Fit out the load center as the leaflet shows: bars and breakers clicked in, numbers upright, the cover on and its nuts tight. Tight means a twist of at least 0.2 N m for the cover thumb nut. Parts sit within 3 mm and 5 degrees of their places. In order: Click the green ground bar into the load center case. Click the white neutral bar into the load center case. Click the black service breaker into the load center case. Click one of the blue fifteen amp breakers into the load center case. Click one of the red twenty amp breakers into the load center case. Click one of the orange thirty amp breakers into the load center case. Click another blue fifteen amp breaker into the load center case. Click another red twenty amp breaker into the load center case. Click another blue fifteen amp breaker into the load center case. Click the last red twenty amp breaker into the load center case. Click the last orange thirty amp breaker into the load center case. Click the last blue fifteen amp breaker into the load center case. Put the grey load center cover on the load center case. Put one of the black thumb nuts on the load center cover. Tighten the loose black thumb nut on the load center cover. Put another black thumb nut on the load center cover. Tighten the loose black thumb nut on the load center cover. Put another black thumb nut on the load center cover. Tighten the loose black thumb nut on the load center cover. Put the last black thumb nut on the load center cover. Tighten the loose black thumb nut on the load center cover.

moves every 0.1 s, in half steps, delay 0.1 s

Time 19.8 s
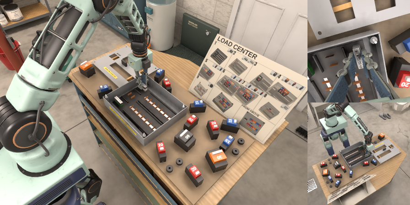C549 R486681438501600501576499565015e468548379

R500516500
R502510501
hold
hold
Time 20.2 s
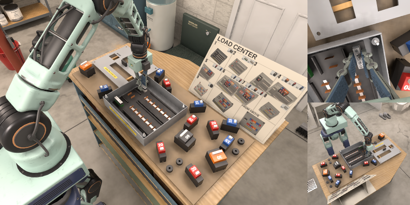C549 R486681438501600501576499565015e468549379

R502504501
R500498500
R500496500
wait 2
R502500501
R502506501500500500514
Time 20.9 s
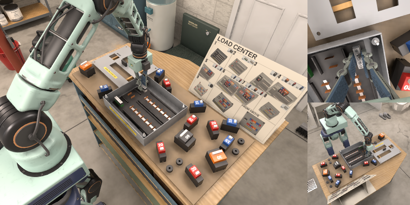C549 R486681438501600501576499565015e468548379

R502506501500500500512
hold
hold
hold
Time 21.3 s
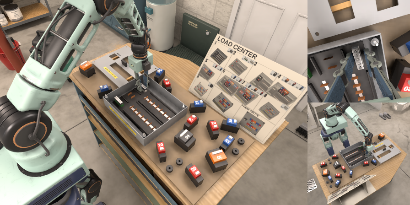C549 R486682438501600500576499565027e468549380

hold
R498480499
R498454499
R501426498
